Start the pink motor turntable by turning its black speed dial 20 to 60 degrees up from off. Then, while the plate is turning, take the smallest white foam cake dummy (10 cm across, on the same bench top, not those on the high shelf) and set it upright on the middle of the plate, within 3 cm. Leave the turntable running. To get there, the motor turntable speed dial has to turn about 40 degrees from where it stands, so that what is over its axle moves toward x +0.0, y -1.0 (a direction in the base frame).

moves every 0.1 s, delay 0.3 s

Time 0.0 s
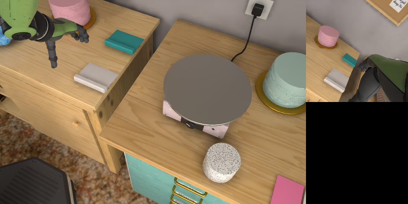C557 R438645389500600500545500589096t515488623i521606624m504606625r487607622e455536337

hold
Rm500498500
Ri498500500m500481499r500489501
Ri496500500m500456485r500458494
Ri495500500m502445462r502437467
Rm502459456r503449447
Ri498500500m502482469r502477457
Rr501496479
Rm500499494r500499493
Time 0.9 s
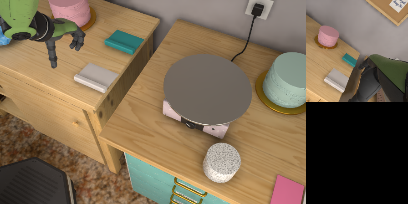C557 R438645389500600500545500589076t515488623i517605624m505553599r488551603e455536337

Rt500501500i500499500m500500495r500500495
R503501498501503500500t500509501i500491501
R509503494503507501500t500513501i500488501r500501498
R515504490504511501500t500515501i500485501
R519505489505513500500t500513500i500488500
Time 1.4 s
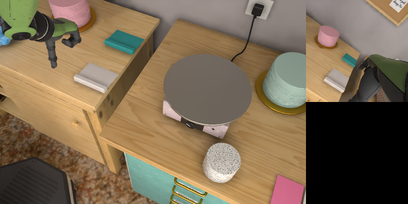C557 R439645389500600501546499589067t515491624i516602625m506544575r490540567e455536336

R520505488505514500500t500506501i500493501
R521506488505515500500t501519499i501481499m500500497r500500498
R523507487505515500500t500507500i500494500m501500500r500500499
R524508486504516500500t500515498i500487498m500500498r500500498
R526508484504516499500t499493500i499509500m500500502r500500501
